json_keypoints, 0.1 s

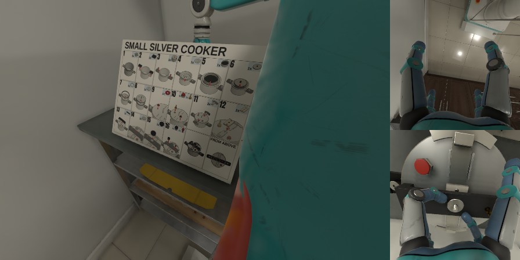R 385 -583 138, 0 0 -100, 84 -54 0, 41, tips 0 -28 111, 95 0 109, 0 27 111, -94 0 111. L 302 298 149, 0 0 -100, -50 -87 0, 126, tips 0 73 123, 73 0 123, 0 -73 123, -73 0 123. Base. Head -60 38. Camera 119 -75 292, 39 -68 -62, -87 -50 0
{"right": {"points": [385.2, -582.8, 258.1, 359.3, -566.1, 138.2, 411.0, -599.0, 138.1], "thumb": [0.0, -27.6, 110.8], "index": [95.5, 0.0, 108.9], "middle": [0.0, 27.0, 110.9], "ring": [-94.1, 0.0, 110.5]}, "left": {"points": [301.5, 297.3, 269.0, 265.1, 234.3, 148.9, 338.0, 360.9, 149.2], "thumb": [0.0, 72.7, 123.1], "index": [72.8, 0.0, 123.1], "middle": [0.0, -72.8, 123.1], "ring": [-72.8, 0.0, 123.1]}, "base": [0.0, 0.0, 0.000], "head": [-1.046, 0.662]}

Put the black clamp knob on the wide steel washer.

{"right": {"points": [385.7, -582.8, 260.4, 359.9, -566.1, 140.4, 411.6, -599.1, 140.4], "index": [95.6, 0.0, 108.6], "middle": [0.0, 26.7, 110.8], "ring": [-97.1, 0.0, 107.5]}, "left": {"points": [301.6, 297.3, 269.0, 265.1, 234.3, 148.8, 338.1, 360.9, 149.1]}, "head": [-1.044, 0.663]}
